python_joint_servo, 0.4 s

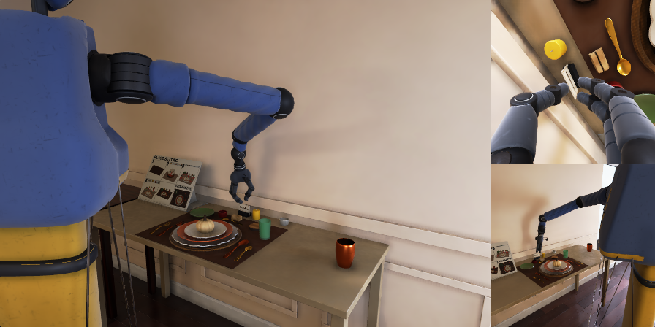R joints 76 61 -101 86 -57 -15 2, 799 -583 106, 21 -8 -97, -33 93 -15, 14, tips 0 -19 176, 15 17 178, -15 18 178. Torso joints 868. Base. Camera -981 -546 676, 98 -3 -21, -3 -100 0
arm.servo_j([1.326, 1.067, -1.756, 1.497, -0.996, -0.257, 0.043])
arm.gripper.move(0.014)
arm.move_thumb(0.000, -0.019, 0.176)
arm.move_index(0.015, 0.017, 0.178)
arm.move_middle(-0.015, 0.018, 0.178)
torso.move(0.868)
base.move(0.000, 0.000, 0.000)

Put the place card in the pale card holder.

arm.servo_j([1.368, 1.009, -1.799, 1.412, -1.057, -0.205, -0.256])
